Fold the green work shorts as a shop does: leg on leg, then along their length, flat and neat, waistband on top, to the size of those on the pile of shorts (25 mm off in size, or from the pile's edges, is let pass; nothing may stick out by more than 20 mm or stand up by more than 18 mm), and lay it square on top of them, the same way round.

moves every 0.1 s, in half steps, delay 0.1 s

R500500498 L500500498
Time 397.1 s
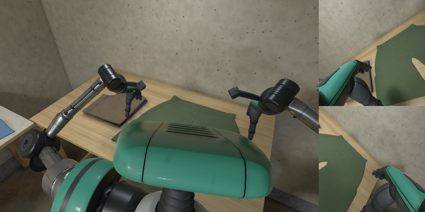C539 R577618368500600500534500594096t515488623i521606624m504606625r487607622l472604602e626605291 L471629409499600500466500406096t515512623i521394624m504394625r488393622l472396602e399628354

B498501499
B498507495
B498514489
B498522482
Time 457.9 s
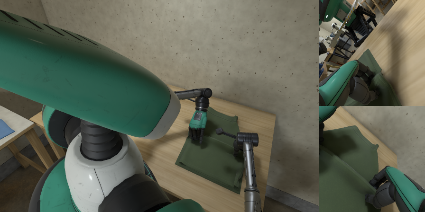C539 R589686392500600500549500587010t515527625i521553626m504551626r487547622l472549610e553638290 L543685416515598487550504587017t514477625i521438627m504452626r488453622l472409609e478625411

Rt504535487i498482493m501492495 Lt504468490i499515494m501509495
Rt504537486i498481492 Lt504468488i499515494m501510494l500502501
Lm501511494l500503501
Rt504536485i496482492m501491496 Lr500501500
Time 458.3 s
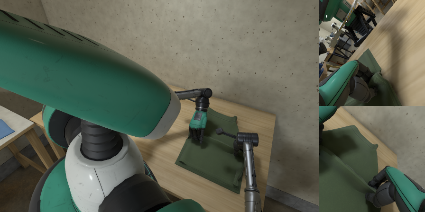C539 R589686392500600500549500587005t514530625i522551626m504551625r487548622l472549610e553638289 L543686416515598487550504587005t514469623i520446623m504451626r488452622l472411609e478625411

Rt505536485i498480491m501490496 Lt504472489l500501500
Rm501489495 Li500510496
Rt505537484 Lt504471488i500511496
R504508498t505538484i498481491 L499506501l500501500
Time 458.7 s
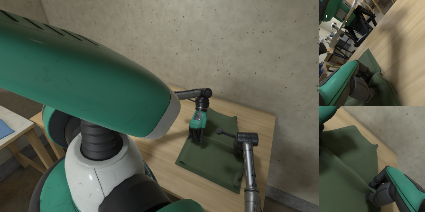C539 R588686392500600500549500587005t514530625i521550625m503550625r487548622l472549610e553638290 L543685416515598487550504587005t514468623i520446623m503450626r488452622l472413610e478625411

R504506498 L499504501
R504504498 L499502501
R504502498 L499500501
R504500498 L499500501t504471488i499511495
L499498501
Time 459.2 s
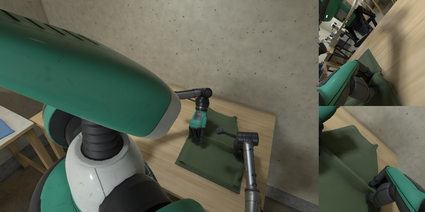C539 R589685392500600500549500587004t514530625i522550626m502550625r487548622l472549610e553638290 L543685416515598487550504587004t514468623i521446624m503450627r488452622l472414610e478626411

R501500499
R501500499 Li500512495
R501498499 L499498501
L499496501
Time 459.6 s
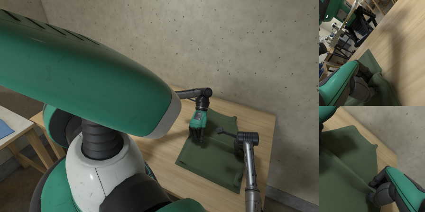C539 R589685392500600500549500587004t514531625i522550626m502550625r487548622l472549610e553638289 L543685416515598487550504587004t514467623i520446624m503450627r488452622l472414610e478625411

R501494499 L499494501t504471488
R501490499 L500490500503498500500
R501486499 L499484499504498498500
R501480499 L499480499504498498500
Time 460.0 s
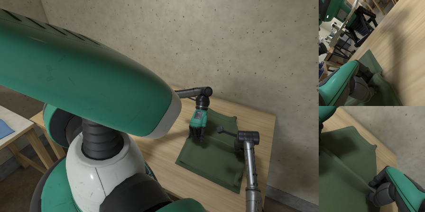C539 R589684392500600500549500587004t514531625i522550626m502550625r487548622l472549610e554638289 L543683417515598489549503587004t514467623i520446624m503449627r488452622l472414610e477625412

R500474500 L499474499504498496500
R500468500e513488498 L497470500506498497500
R501466499 L499466499506498497500
R501462499 L499462499507498496500
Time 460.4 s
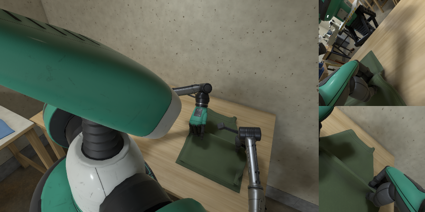C539 R589678392500600500549500587004t514531625i522551626m502550625r487548622l472549610e555636289 L543678416517598492549498587004t514467623i520446624m503449627r488452622l472414610e474625414

R501460499 L499458499508498494500
R500458500 L499458499507498496500e482486516
R500460500 L499460499507498496500e486484514
R501462499 L499464501507498496500e488484513
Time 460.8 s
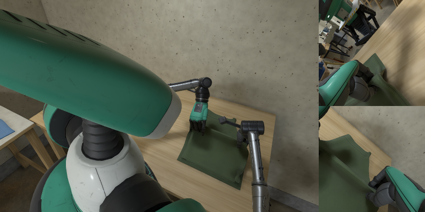C539 R589670392500600500549500587004t514531625i522551626m502550625r487548622l472549610e557634289 L543669416521598498547492588004t514467623i520446624m503449627r488452622l472414610e470623417

R501468499 L499470499506498497500e488482513
R500476500 L499476499504498498500e490482513
R500484500 L500484500e496488507
L499492501501500499500
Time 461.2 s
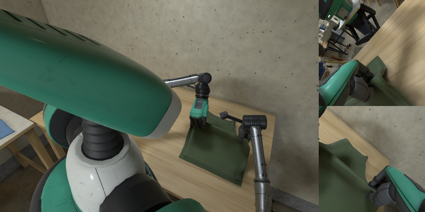C539 R589664392500600500549500587004t514531625i522551626m502550625r487548622l472549610e558632290 L543664416523597502546487588004t514467623i520446624m503449627r488452622l472414610e468620420

hold
hold
R501498499 L499496499
R500490497501500499500 L499488499503502500500
R499480499503500497500 L500480500506504497500
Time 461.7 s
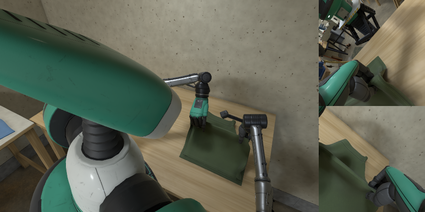C539 R589663392500600500549500587004t514531625i522551626m502550625r487548622l472549610e559632290 L543663416523597503546487588004t514467623i520446624m503449627r488452622l472414610e468619420

R499474499503500497500 L500474500507504496500
R501470499503500497500 L499470499507502496500
R500468497504498498500 L499466499506500497500
R499464499506498497500 L499464499506498497500e493478510
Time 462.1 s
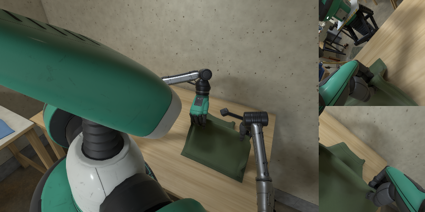C539 R589659392502600502549497587004t514531625i522551626m502550625r487548622l472549610e559631289 L543658416525597506548482586004t514467623i520446624m503449627r488452622l472414610e467618421

R501462499506500497500 L499462499507500496500e492470514
R500460500506500497500 L499460499507500496500e492472511
R499460499506500497500 L497458500507500496500
R500454497507500496500 L500456500507500496500
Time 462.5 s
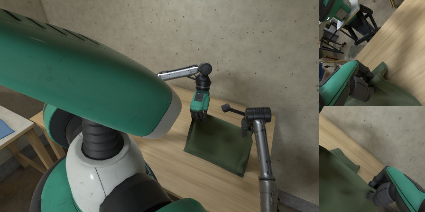C539 R589651392503600506549493587004t514531625i522551626m502550626r487548622l472549610e561630288 L543651416528595511548476585003t514467623i520446624m503449627r488452622l472414610e466613423

R500454497507500496500m503489495 L499454499506500497500e497476509
R500452497507500496500 L499452499506498497500e497466511
R501450499508498494500 L500448497506496497500e497466509
R504446498510496496500 L500444494506496497500e499464507
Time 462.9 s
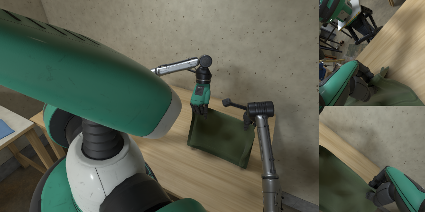C539 R589642392507599511548487587004t514531625i522551626m504550626r487548623l472549610e562628287 L543641416530594515547471584003t515467623i520446624m503449627r488452622l472414610e465608425

R507442501510492496500 L500442489506492497500e499462507
R511444503510488496500 L501444484506488497500e500468506
R513448504510486496500 L502448483504486498500
R516456504510484496500 L504456482503484500500
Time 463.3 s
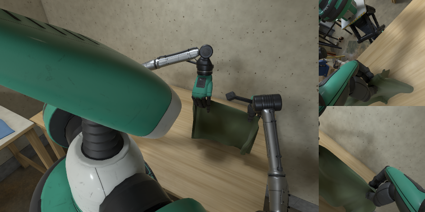C539 R590630393509598519543479588004t514531625i522551626m504551627r487548623l472549610e564625287 L544630414531593521542467585003t514466623i520446624m503449627r488452622l472414610e465600426

R517466505510484496500 L505464480501484499500
R517472505510484496500 L507472479500484500500
R518476504508482497500 L509476476500484500500
R521480504508482497500 L511478474500482500500
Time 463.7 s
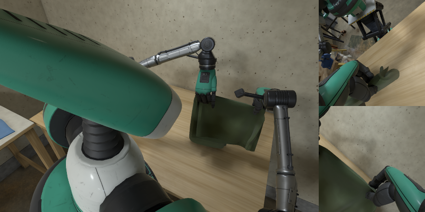C539 R594622394510596526532472590004t515532625i522551626m504551627r487548623l472549610e565623287 L545622410529592525531466589003t514466623i520446624m503449627r488452622l472414610e467598426

R523480505510482498500 L514480471499480499500
R523482505510480498500 L515480470499480499500
R524482504507478498500 L518482470499480499500
R524484504507478498500 L518484470499480499500
